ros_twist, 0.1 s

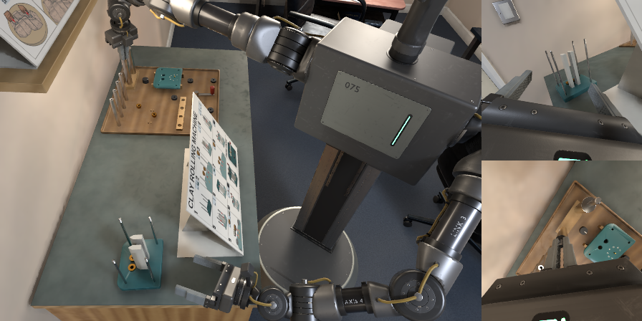R 92 -938 158, -2 -19 -98, -99 11 0, 7. L 600 -183 121, 29 -96 0, -83 -25 -50, 110. Base. Camera 808 41 920, -56 -31 -77, -56 83 7

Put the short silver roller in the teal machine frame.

right_twist: {linear: {x: 0.002, y: 0.018, z: 0.093}, angular: {x: 0.00, y: 0.00, z: 0.00}}
right_gripper: {position: 0.000}
left_twist: {linear: {x: 0.000, y: 0.000, z: 0.000}, angular: {x: 0.00, y: 0.00, z: 0.00}}
left_gripper: {position: 0.110}
cmd_vel: {linear: {x: 0.000, y: 0.000}, angular: {z: 0.00}}
